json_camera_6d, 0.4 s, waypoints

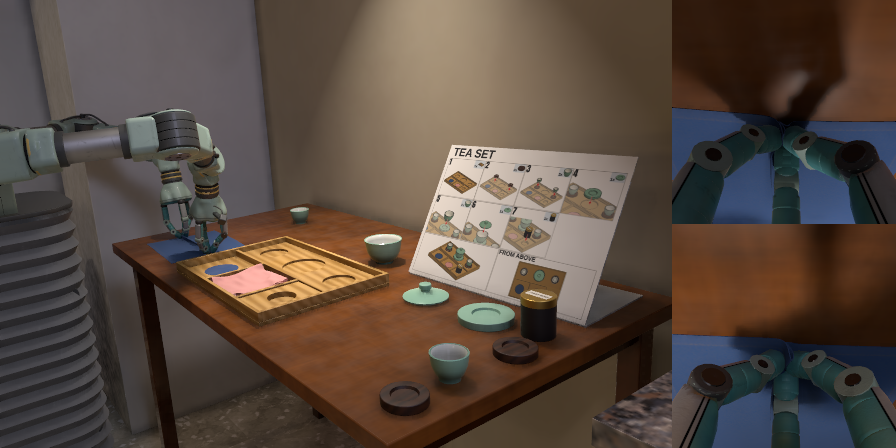R -335 62 1604, -5 91 41, -100 -1 -9, 0, tips 0 -8 148, 6 6 148, -6 5 149. L -450 26 1782, 19 98 7, 44 -15 88, 0, tips 0 7 148, 7 -5 148, -7 -1 148. Base. Camera 442, -7 -97 -24
{"right": {"position": [-0.335, 0.062, 1.604], "rotation": [0.078, 0.409, -0.909, -0.996, -0.012, -0.091], "gripper": 0.000, "thumb": [0.000, -0.008, 0.148], "index": [0.006, 0.006, 0.148], "middle": [-0.006, 0.005, 0.149]}, "left": {"position": [-0.450, 0.026, 1.782], "rotation": [-0.876, 0.136, 0.462, 0.444, -0.146, 0.884], "gripper": 0.000, "thumb": [0.000, 0.007, 0.148], "index": [0.007, -0.005, 0.148], "middle": [-0.007, -0.001, 0.148]}, "base": [0.000, 0.000, 0.000]}

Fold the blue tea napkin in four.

{"right": {"position": [-0.339, 0.043, 1.597], "rotation": [0.076, 0.408, -0.910, -0.996, -0.014, -0.090], "gripper": 0.000, "thumb": [0.000, 0.000, 0.144], "index": [-0.001, -0.001, 0.143], "middle": [0.004, -0.002, 0.143]}, "left": {"position": [-0.456, 0.008, 1.776], "rotation": [-0.877, 0.135, 0.462, 0.444, -0.146, 0.884], "gripper": 0.000, "thumb": [0.000, 0.000, 0.144], "index": [-0.001, 0.001, 0.143], "middle": [0.003, 0.002, 0.143]}, "base": [0.000, 0.000, 0.000]}
